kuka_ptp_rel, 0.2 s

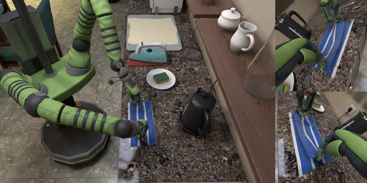R joints -4 71 35 47 -17 61 -73, 760 72 52, 7 2 -100, -8 100 2, 0, tips 14 36 146, 23 48 143, 6 50 143. L joints -28 22 -24 129 -107 20 107, 568 217 51, 1 7 -100, -100 -8 -2, 0, tips 14 -38 145, 22 -42 143, 6 -45 144. Torso joints 480. Camera 1096 -303 991, -45 47 -76, 72 70 1

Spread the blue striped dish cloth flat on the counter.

R: PTP_REL {A1 0.28, A2 -1.04, A3 -0.76, A4 2.03, A5 -0.33, A6 -1.20, A7 1.40}
L: PTP_REL {A1 0.35, A2 0.14, A3 0.00, A4 -0.15, A5 -0.09, A6 -1.15, A7 -0.77}
